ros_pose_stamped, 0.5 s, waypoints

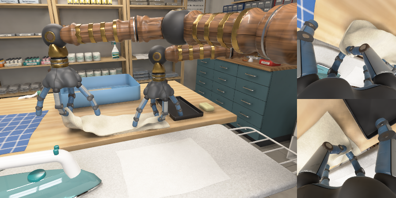R 697 324 24, -3 0 -100, -99 -12 3, 2, tips 0 -13 174, 116 0 177, 0 9 172, -117 0 176. L 704 700 111, 0 0 -100, 94 -34 0, 0, tips 0 12 176, 115 0 177, 5 -8 173, -115 0 177. Camera -67 622 424, 89 -29 -35, -32 -95 -2
right_pose: {position: {x: 0.6967, y: 0.3236, z: 0.0245}, orientation: {x: 0.747, y: -0.665, z: -0.011, w: 0.012}}
right_gripper: {position: 0.0019}
right_thumb: {thumb_x: 0.0000, thumb_y: -0.0127, thumb_z: 0.1744}
right_index: {index_x: 0.1165, index_y: -0.0002, index_z: 0.1770}
right_middle: {middle_x: 0.0002, middle_y: 0.0087, middle_z: 0.1725}
right_ring: {ring_x: -0.1172, ring_y: 0.0000, ring_z: 0.1764}
left_pose: {position: {x: 0.7040, y: 0.6995, z: 0.1110}, orientation: {x: -0.819, y: -0.574, z: 0.000, w: 0.001}}
left_gripper: {position: 0.0000}
left_thumb: {thumb_x: 0.0000, thumb_y: 0.0120, thumb_z: 0.1760}
left_index: {index_x: 0.1149, index_y: -0.0001, index_z: 0.1768}
left_middle: {middle_x: 0.0055, middle_y: -0.0075, middle_z: 0.1733}
left_ring: {ring_x: -0.1149, ring_y: -0.0004, ring_z: 0.1766}

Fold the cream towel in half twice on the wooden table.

right_pose: {position: {x: 0.6959, y: 0.3223, z: 0.0251}, orientation: {x: 0.747, y: -0.665, z: -0.011, w: 0.012}}
right_gripper: {position: 0.0000}
right_thumb: {thumb_x: 0.0000, thumb_y: 0.0008, thumb_z: 0.1654}
right_index: {index_x: 0.1162, index_y: -0.0002, index_z: 0.1772}
right_middle: {middle_x: 0.0002, middle_y: -0.0091, middle_z: 0.1602}
right_ring: {ring_x: -0.1154, ring_y: 0.0000, ring_z: 0.1771}
left_pose: {position: {x: 0.7039, y: 0.6996, z: 0.1111}, orientation: {x: -0.819, y: -0.574, z: 0.000, w: 0.001}}
left_thumb: {thumb_x: 0.0000, thumb_y: -0.0035, thumb_z: 0.1658}
left_middle: {middle_x: -0.0004, middle_y: 0.0122, middle_z: 0.1593}
left_ring: {ring_x: -0.1157, ring_y: -0.0004, ring_z: 0.1767}
